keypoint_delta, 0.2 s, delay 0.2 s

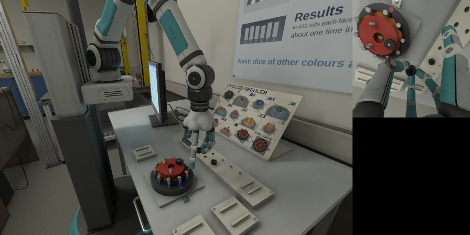R 72 316 490, 0 100 0, 100 0 -2, 19, tips 0 -17 146, 95 -31 143, 10 14 146, -11 15 146, -97 -31 142. Base. Camera 436, -1 37 93, 100 3 0

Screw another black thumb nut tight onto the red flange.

R454500497520500482477500517t500515491i498501501m491488492r508488492l503501502 B500500500
